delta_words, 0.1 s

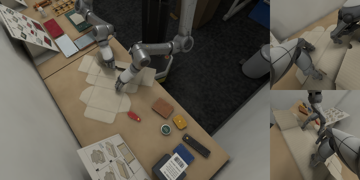R -190 822 539, 5 98 -18, 29 -19 -94, 27, tips 15 21 121, 17 81 123, 6 47 80, -11 43 71. L -114 835 429, -13 99 10, 77 3 64, 103, tips 9 6 133, 25 -112 135, 6 -112 135, -11 -113 131. Base. Camera 1654, -5 91 40, 100 5 0

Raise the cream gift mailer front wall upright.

R right 1 down 13 near 3 tipright 1 close 15t502508502i500500500m500500501r500500501 L right 2 down 16 away 2 tipaway 2 tipright 1 close 15t500500500i500500500m500509502r500500500 B500500500
